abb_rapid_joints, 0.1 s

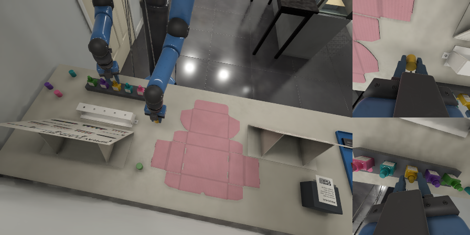R joints -18 -5 102 0 -97 -5, 390 -113 102, 0 0 -100, 39 -92 0, 34. L joints -7 20 63 0 -83 7, 546 160 63, 0 1 -100, 0 -100 -1, 28. Torso joints 845. Base. Camera 892 282 827, -44 -3 -90, -18 98 6
T_ROB_R: MoveAbsJ [-18.3,-4.7,101.6,0.0,-96.9,-5.0], vmax, fine, tool0;
T_ROB_R: g_MoveTo 34.0;
T_ROB_L: MoveAbsJ [-6.9,20.1,63.1,-0.3,-83.3,7.0], vmax, fine, tool0;
T_ROB_L: g_MoveTo 28.1;
Set_torso [845.0];
Set_base [0.0,0.0,0.0];

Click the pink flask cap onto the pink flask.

T_ROB_R: MoveAbsJ [-18.0,-4.8,102.6,0.0,-97.9,-5.2], vmax, fine, tool0;
T_ROB_L: g_MoveTo 19.2;
Set_base [0.0,0.1,0.0];
